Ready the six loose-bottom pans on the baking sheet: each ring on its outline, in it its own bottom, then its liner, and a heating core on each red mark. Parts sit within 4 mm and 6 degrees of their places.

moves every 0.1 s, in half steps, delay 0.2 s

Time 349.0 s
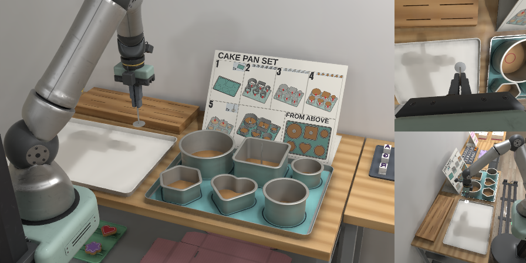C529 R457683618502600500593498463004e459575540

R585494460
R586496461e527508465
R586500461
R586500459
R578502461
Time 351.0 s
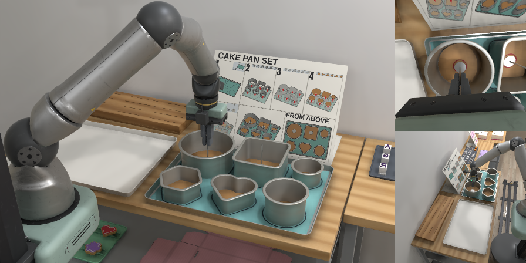C529 R504704596502600500593498463004e480590528

hold
R501502501
R500504503
R500504503
R500504503
R500504500
hold
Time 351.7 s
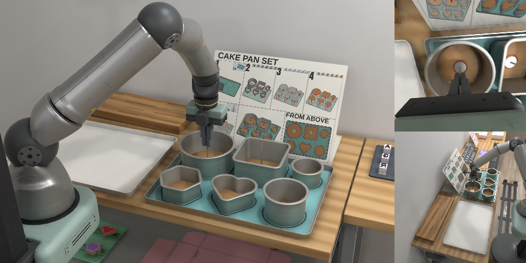C529 R504705597502600500593498463004e480591529

R501500499
hold
hold
hold
R500502500500500500515
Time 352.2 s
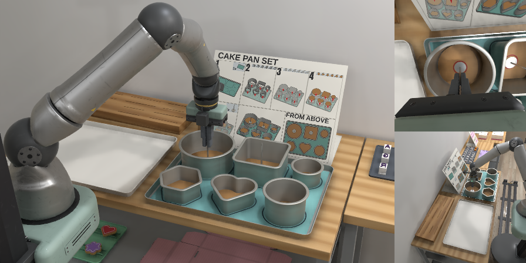C529 R504705597502600500593498463004e480591529

R500502503500500500505
hold
hold
R501500499500500500508
hold
hold
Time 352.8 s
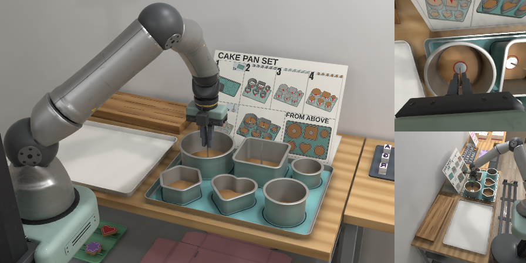C529 R504706597502600500593498463010e481591529

hold
R499494499500500500505
R499484499
R501474499500500500504
R501464501
